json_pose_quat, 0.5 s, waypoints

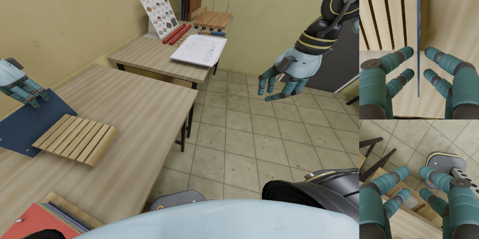R 357 -349 191, 0 0 -100, -99 -17 0, 12, tips 18 -21 131, 19 8 131, -19 8 131, -19 -21 131. L 509 422 154, 0 0 -100, 44 90 0, 14, tips 18 15 131, 19 -15 131, -19 -15 131, -19 15 131. Base. Camera 125 -13 447, 58 -10 -80, -18 -98 0
{"right": {"position": [0.357, -0.349, 0.191], "rotation": [0.000, -0.764, 0.646, 0.003], "gripper": 0.012, "thumb": [0.018, -0.021, 0.131], "index": [0.019, 0.008, 0.131], "middle": [-0.019, 0.008, 0.131], "ring": [-0.019, -0.021, 0.131]}, "left": {"position": [0.509, 0.422, 0.154], "rotation": [0.001, -0.227, -0.974, 0.002], "gripper": 0.014, "thumb": [0.018, 0.015, 0.131], "index": [0.019, -0.015, 0.131], "middle": [-0.019, -0.015, 0.131], "ring": [-0.019, 0.015, 0.131]}, "base": [0.000, 0.000, 0.000]}

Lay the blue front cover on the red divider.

{"right": {"gripper": 0.013}, "left": {"gripper": 0.000, "thumb": [0.018, 0.006, 0.131], "index": [0.019, -0.005, 0.131], "middle": [-0.019, -0.006, 0.131], "ring": [-0.019, 0.006, 0.131]}}
